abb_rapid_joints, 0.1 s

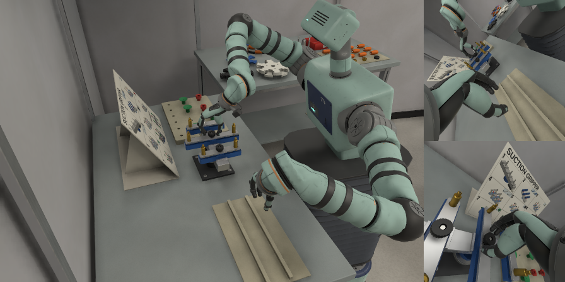R joints 133 35 -102 101 114 -95 144, 511 7 127, 0 0 -100, 93 -37 0, 33, tips 12 16 104, 18 62 105, 4 63 106. L joints 39 82 -1 99 157 -115 -14, 442 356 139, 1 0 -100, -13 99 0, 36, tips 13 -15 104, 18 -64 105, 3 -63 105. Torso joints 181. Base. Camera 656 911 750, -13 -80 -58, -98 18 -3
T_ROB_R: MoveAbsJ [133.1,34.6,-101.7,101.3,113.8,-95.1,143.6], vmax, fine, tool0;
T_ROB_R: g_MoveTo 33.4;
T_ROB_R: Set_thumb [12.2,16.3,104.2];
T_ROB_R: Set_index [18.1,62.0,105.3];
T_ROB_R: Set_middle [3.9,62.5,105.7];
T_ROB_L: MoveAbsJ [38.7,81.7,-0.8,99.3,157.0,-114.9,-14.4], vmax, fine, tool0;
T_ROB_L: g_MoveTo 35.7;
T_ROB_L: Set_thumb [12.7,-15.0,104.3];
T_ROB_L: Set_index [17.9,-63.5,105.1];
T_ROB_L: Set_middle [3.1,-63.2,105.0];
Set_torso [181.1];
Set_base [0.0,0.0,0.0];

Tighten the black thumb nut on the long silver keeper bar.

T_ROB_R: MoveAbsJ [133.1,34.6,-101.7,101.3,113.9,-95.1,143.7], vmax, fine, tool0;
T_ROB_R: g_MoveTo 31.2;
T_ROB_R: Set_thumb [12.7,18.2,104.2];
T_ROB_R: Set_index [18.1,59.5,105.3];
T_ROB_R: Set_middle [3.9,59.5,105.2];
T_ROB_L: g_MoveTo 35.9;
T_ROB_L: Set_thumb [12.9,-14.8,104.3];
